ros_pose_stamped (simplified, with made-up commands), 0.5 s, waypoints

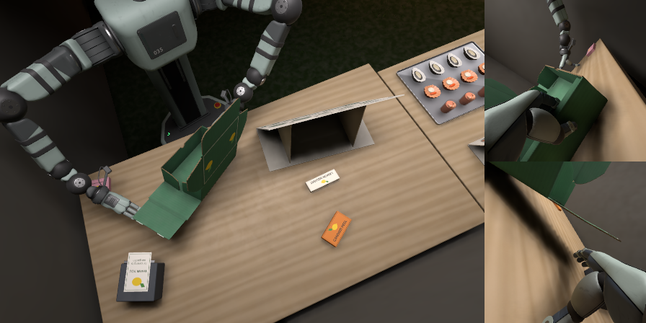R 487 -404 807, 24 13 -96, 84 47 27, 81, tips 13 -31 89, 18 110 89, 4 111 90, -10 111 88. L 425 -15 828, 16 -38 -91, -25 88 -41, 3, tips 13 -35 103, 19 -51 104, 4 -49 104, -10 -47 101. Base. Camera 883 -129 1732, -33 15 -93, 54 84 -6
right_pose: {position: {x: 0.4868, y: -0.4035, z: 0.8072}, orientation: {x: 0.501, y: 0.855, z: 0.118, w: 0.069}}
right_gripper: {position: 0.0806}
right_thumb: {thumb_x: 0.0130, thumb_y: -0.0308, thumb_z: 0.0893}
right_index: {index_x: 0.0177, index_y: 0.1103, index_z: 0.0894}
right_middle: {middle_x: 0.0036, middle_y: 0.1112, middle_z: 0.0903}
right_ring: {ring_x: -0.0104, ring_y: 0.1111, ring_z: 0.0881}
left_pose: {position: {x: 0.4245, y: -0.0151, z: 0.8278}, orientation: {x: -0.141, y: 0.967, z: -0.204, w: 0.053}}
left_gripper: {position: 0.0027}
left_thumb: {thumb_x: 0.0135, thumb_y: -0.0346, thumb_z: 0.1030}
left_index: {index_x: 0.0185, index_y: -0.0508, index_z: 0.1044}
left_middle: {middle_x: 0.0039, middle_y: -0.0489, middle_z: 0.1037}
left_ring: {ring_x: -0.0100, ring_y: -0.0468, ring_z: 0.1005}
base: {forward: 0.0000, left: 0.0000, turn_left: 0.000}

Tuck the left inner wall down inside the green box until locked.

right_pose: {position: {x: 0.4960, y: -0.4025, z: 0.8072}, orientation: {x: 0.489, y: 0.860, z: 0.126, w: 0.071}}
right_thumb: {thumb_x: 0.0129, thumb_y: -0.0310, thumb_z: 0.0891}
right_index: {index_x: 0.0177, index_y: 0.1103, index_z: 0.0893}
right_middle: {middle_x: 0.0033, middle_y: 0.1113, middle_z: 0.0905}
right_ring: {ring_x: -0.0104, ring_y: 0.1112, ring_z: 0.0879}
left_pose: {position: {x: 0.4240, y: -0.0134, z: 0.8246}, orientation: {x: -0.140, y: 0.965, z: -0.214, w: 0.057}}
left_gripper: {position: 0.0000}
left_thumb: {thumb_x: 0.0132, thumb_y: -0.0630, thumb_z: 0.0862}
left_index: {index_x: 0.0166, index_y: -0.0292, index_z: 0.0936}
left_middle: {middle_x: 0.0041, middle_y: -0.0418, middle_z: 0.1007}
left_ring: {ring_x: -0.0094, ring_y: -0.0441, ring_z: 0.0990}
